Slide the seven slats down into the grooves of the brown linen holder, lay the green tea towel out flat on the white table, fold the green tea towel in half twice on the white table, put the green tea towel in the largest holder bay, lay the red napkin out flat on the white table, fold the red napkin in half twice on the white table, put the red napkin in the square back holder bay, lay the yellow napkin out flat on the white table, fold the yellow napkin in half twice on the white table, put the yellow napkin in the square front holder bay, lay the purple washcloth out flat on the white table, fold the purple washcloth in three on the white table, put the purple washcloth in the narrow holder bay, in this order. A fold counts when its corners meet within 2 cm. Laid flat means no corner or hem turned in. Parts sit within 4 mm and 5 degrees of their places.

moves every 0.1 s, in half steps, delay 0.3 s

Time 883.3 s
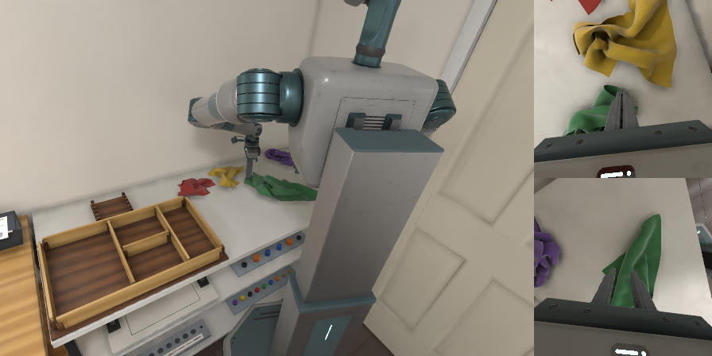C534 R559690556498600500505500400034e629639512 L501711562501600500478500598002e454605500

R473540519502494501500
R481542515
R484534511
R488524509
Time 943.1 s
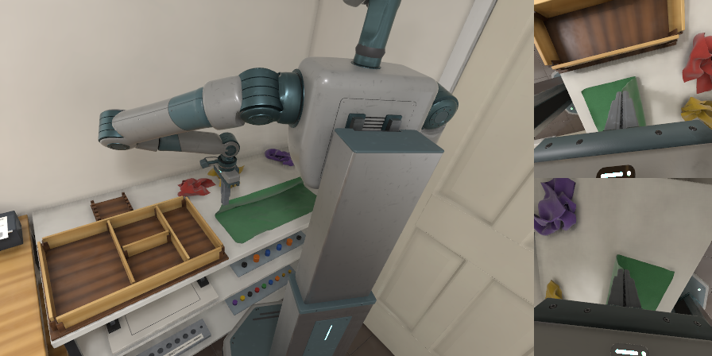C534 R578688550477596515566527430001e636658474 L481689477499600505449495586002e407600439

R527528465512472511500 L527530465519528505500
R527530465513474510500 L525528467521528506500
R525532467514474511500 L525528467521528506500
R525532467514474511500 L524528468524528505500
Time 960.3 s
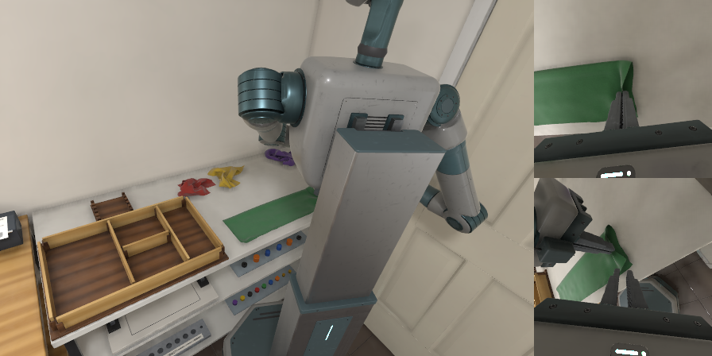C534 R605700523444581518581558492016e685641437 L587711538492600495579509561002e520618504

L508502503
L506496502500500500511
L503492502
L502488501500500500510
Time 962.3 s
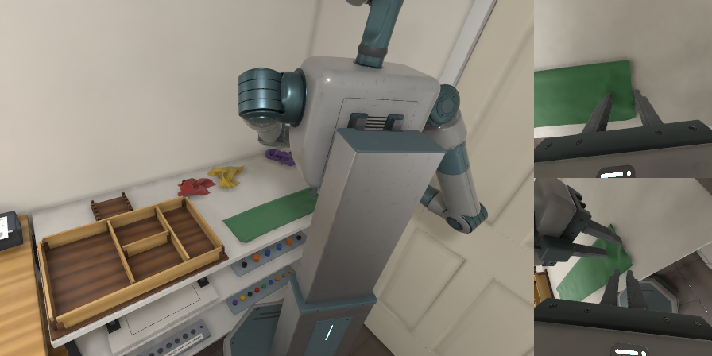C534 R605700523444581518581558492016e685641437 L588710539496600497579505561048e518618504

L495520496
L498518499
L498514499
L497510498
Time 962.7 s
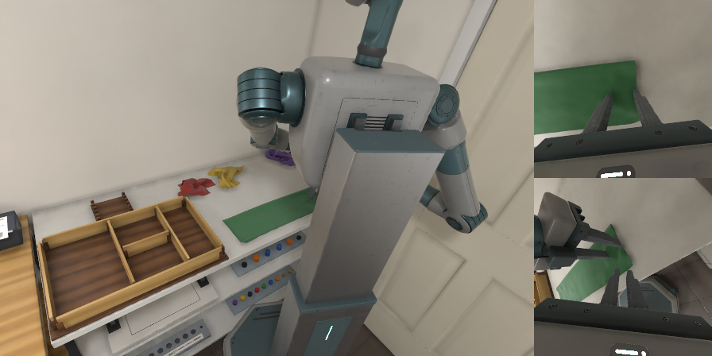C534 R605700523444581518581558492016e685641437 L586714537500600501580500561048e512621503

hold
hold
L497510498499500502496
hold
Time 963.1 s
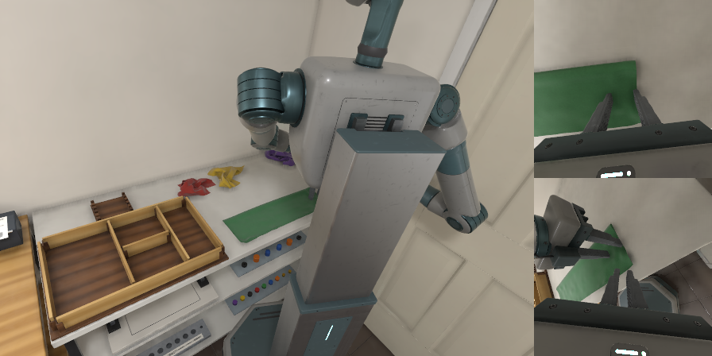C534 R605700523444581518581558493016e685641437 L586715538500600501580499561047e512622503

R498498499
hold
L497510498500500500495
hold
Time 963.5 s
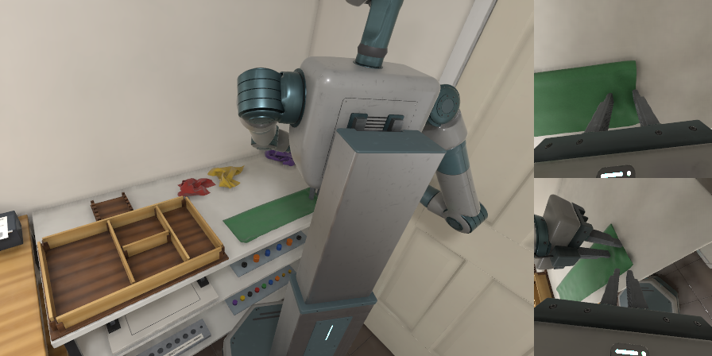C534 R605700523444581518581558492016e685641437 L586715538500600501580499561044e512622503

L495510496499500502495
hold
L495510496499500502494
hold
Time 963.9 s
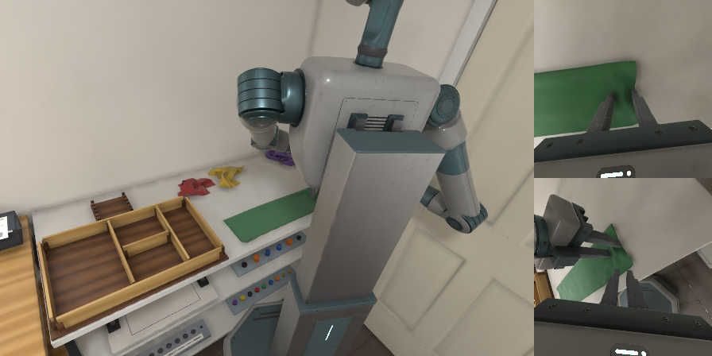C534 R605700523444581518581558492016e685641437 L586715538501600501580499560035e512622503

L494510495500500500495
hold
L494510495499498502495
hold
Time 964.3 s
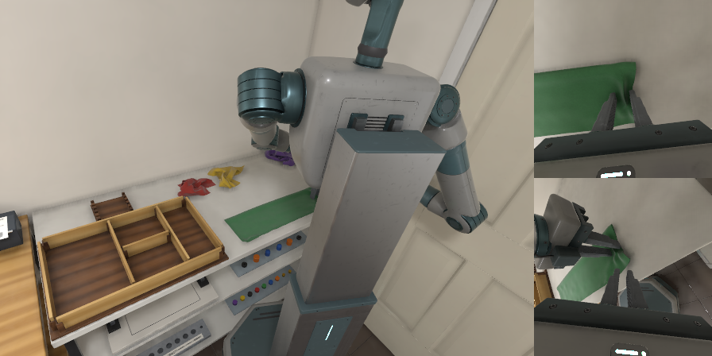C534 R605700523444581518581558492016e685641437 L586715538500600501580499560026e512622503

L496510495499500502494
hold
L494510495499500502494
hold
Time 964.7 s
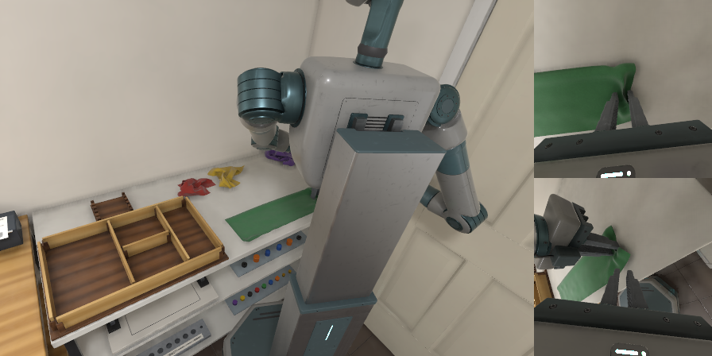C534 R605700523444581518581558492016e685641437 L586715538500600501579499561016e512622503

L494510495499500502496
hold
hold
hold
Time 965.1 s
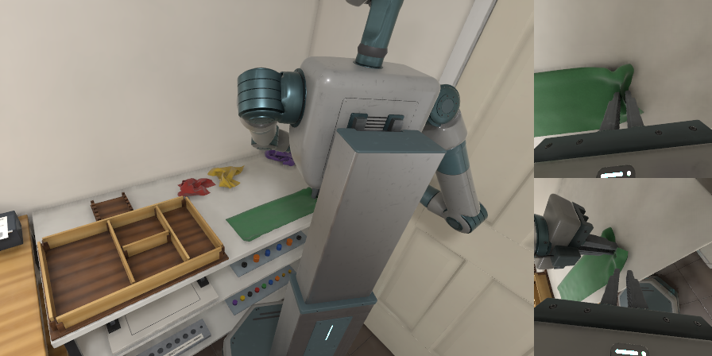C534 R605700523444581518581558492016e685641437 L586715538500600501580499561012e512622503

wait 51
L494508495
L494506495
hold
L495502496
L495500496
L495498496
L495494496500500500495
L497490498
L497488498
L498484496
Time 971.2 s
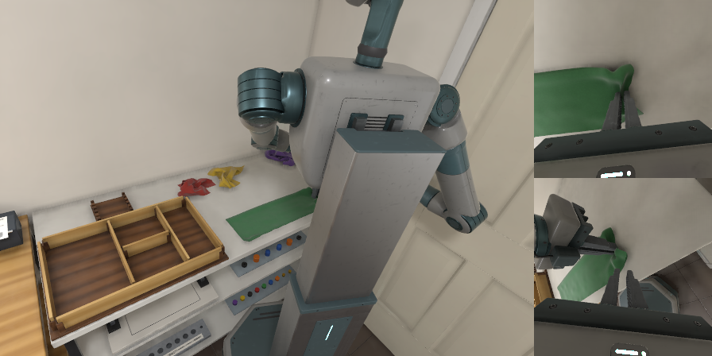C534 R605700523444581518581558492016e685641437 L586715538500600501580500560007e512622503

L496482495
L492476494e489488512
L489472492
L487468490
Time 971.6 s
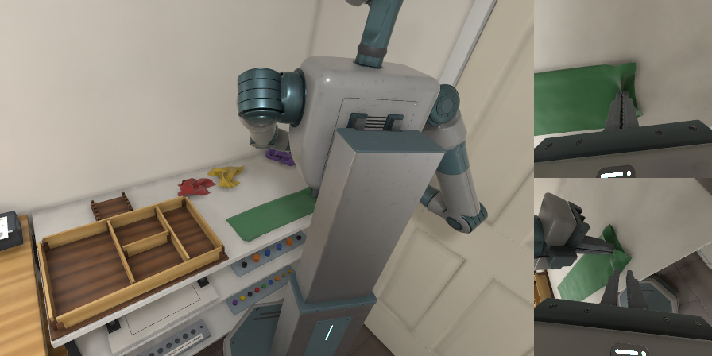C534 R605700523444581518581558492016e685641437 L585713538500600501580500560002e511621503

L488468489
L489470492
L490476493
hold
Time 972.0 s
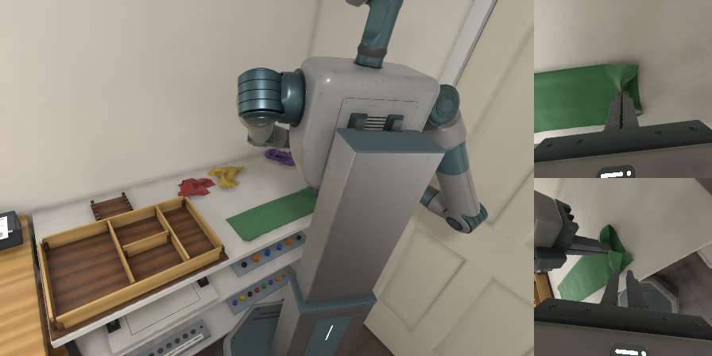C534 R605700523444581518581558492016e685641437 L584709537500600501580499560002e508620505

hold
hold
L500498497
hold
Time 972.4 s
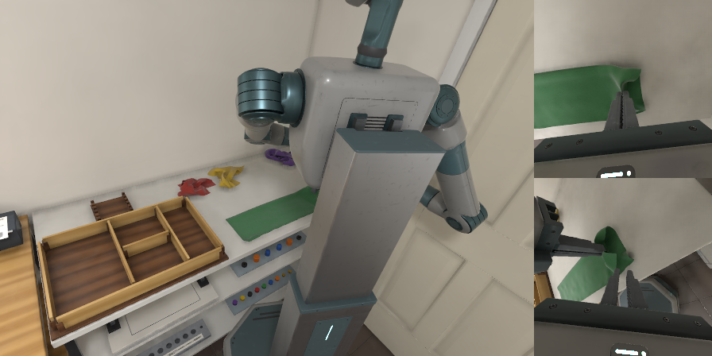C534 R605700523444581518581558492016e685641437 L583705536500600501580499560002e505618506

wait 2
L501504498
L504512501
L506522505
L510528507
L510530507
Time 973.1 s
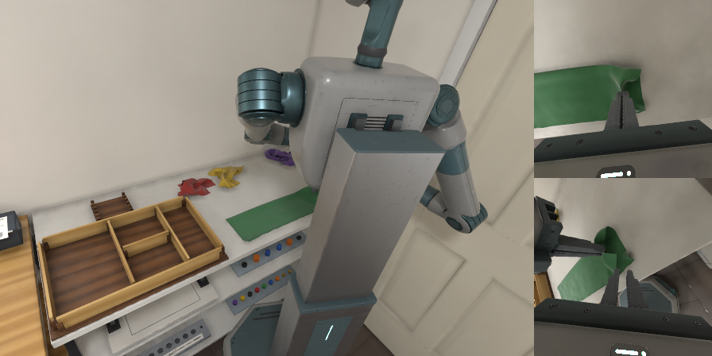C534 R605700523444581518581558492016e685641437 L583705536500600500580500560002e505618506

L510530507
L510526507
L509522504501500498515
L509514504501500498507
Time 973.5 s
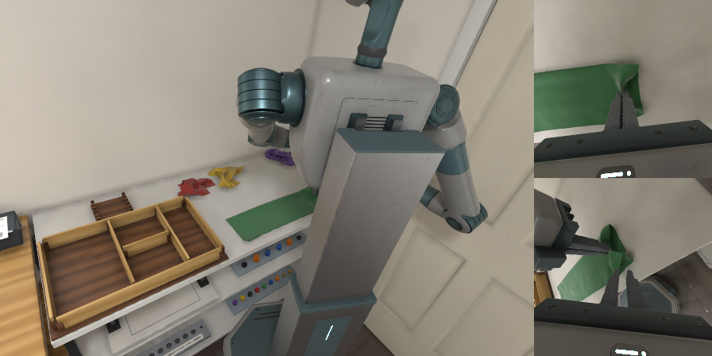C534 R605700523444581518581558492016e685641437 L584709537500600500580500560002e509620505

L509508504500500500504
L509500504
L508496506500500500511
L506492505
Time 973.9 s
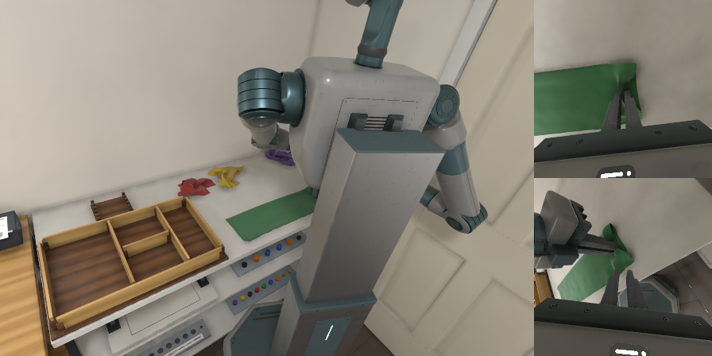C534 R605700523444581518581558492016e685641437 L586714538500600500580500560013e512621503

L505490504503498500511
L503488502
L500486500500500500508
L494482495500500500500
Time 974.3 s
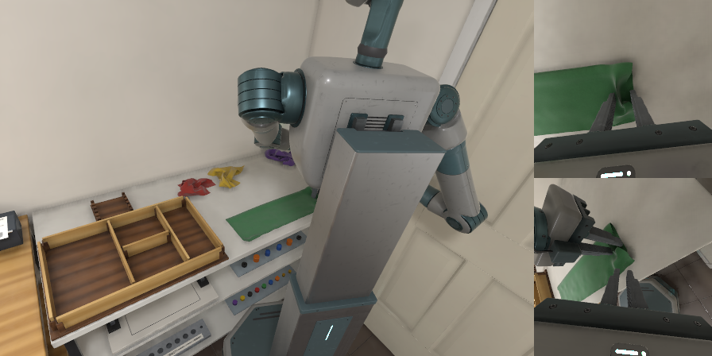C534 R605700523444581518581558492016e685641437 L588714539500600500580500560034e515621503

L487474487500500500505
L477466480
L468458476500500500503
L468460476
